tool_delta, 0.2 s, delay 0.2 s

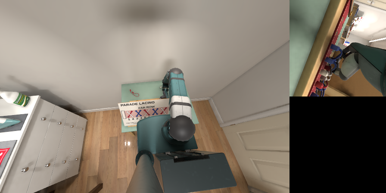R 166 915 378, -65 43 -62, 69 0 -72, 0, tips 18 36 107, 20 49 108, 7 45 63. Base. Head -6 63. Camera 965, 0 89 45, 100 0 0

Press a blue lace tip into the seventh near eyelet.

R507498489502500501501t501508496i501492495m500500500 B500500500
